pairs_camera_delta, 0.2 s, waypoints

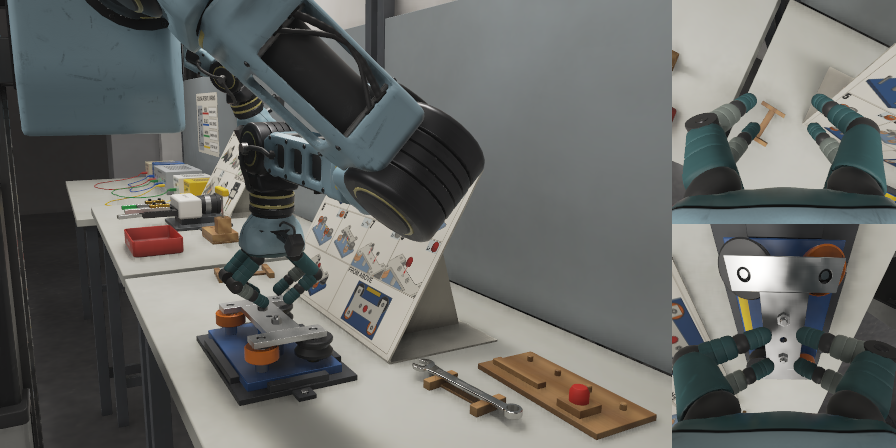R -90 114 831, -4 96 27, -89 9 -45, 20, tips 19 -18 109, 19 18 109, -19 18 109, -19 -18 109. L -126 -110 1229, 30 80 52, 77 12 -63, 56, tips 19 36 131, 19 -36 131, -19 -36 131, -19 36 131. Base. Camera 353, 0 -98 -19

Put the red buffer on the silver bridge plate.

R: position x=+0 y=-38 z=-8 rotation rx=-0.2 ry=-0.1 rz=+0.0 grip=-1 thumb thumb_x=+0 thumb_y=-1 thumb_z=+0 index index_x=+0 index_y=+0 index_z=+0 middle middle_x=+0 middle_y=+0 middle_z=+0 ring ring_x=+0 ring_y=+0 ring_z=+0 | L: position x=+0 y=+0 z=+0 thumb thumb_x=+0 thumb_y=+0 thumb_z=+0 index index_x=+0 index_y=+0 index_z=+0 middle middle_x=+0 middle_y=+0 middle_z=+0 ring ring_x=+0 ring_y=+0 ring_z=+0 | base forward=+0 left=+0 turn_left=+0.0
